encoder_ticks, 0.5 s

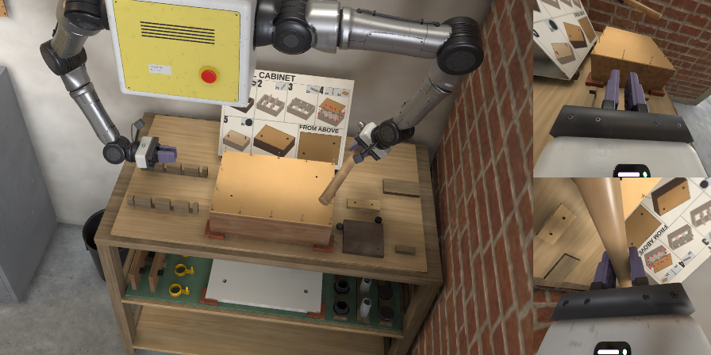R joints 7 93 -87 111 50 15 64, 159 -461 249, 35 46 -82, 28 78 56, 23. L joints 36 33 -137 82 44 62 161, 134 103 157, 1 -100 4, -100 -1 2, 13. Torso joints 615. Base. Camera -1106 -267 1416, 69 4 -73, 11 -99 5
2125,3111,1062,3313,2617,2223,2774,23,2454,2418,494,2977,2554,2759,3884,13,615,0,0,2048

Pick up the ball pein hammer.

2093,3064,1068,3313,2491,2335,2944,0,2454,2417,494,2977,2554,2759,3884,13,615,0,0,2048
